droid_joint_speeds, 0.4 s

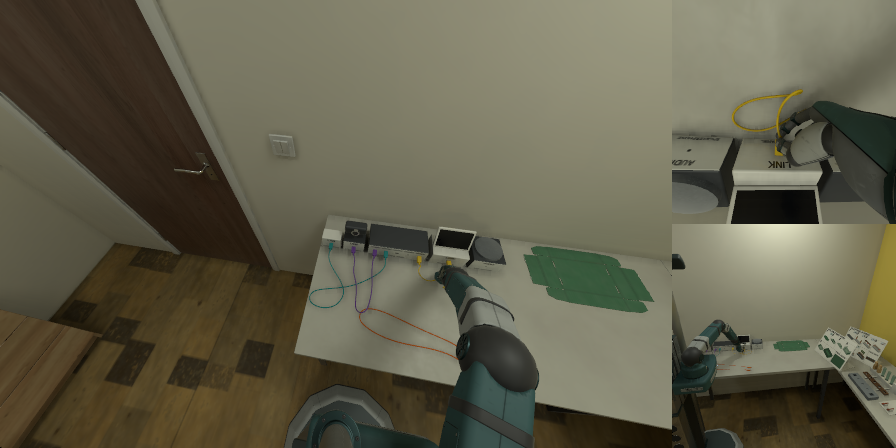R joints -73 74 66 4 -156, 301 712 54, 49 81 -32, -37 -13 -92, 0, tips 20 56 117, 24 72 125, 5 40 64. Torso joints 735. Base. Head 100 54. Camera -73 243 878, -10 58 -81, 98 17 0

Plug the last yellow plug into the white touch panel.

[-0.01, 0.05, -0.10, 0.05, -0.02, 1.00, -0.006, 0.002, -0.001, 0.000, 0.000, 0.000, 0.000, 0.000, 0.000, 0.000, 0.000, 0.000, 0.000, 0.00, 0.00]
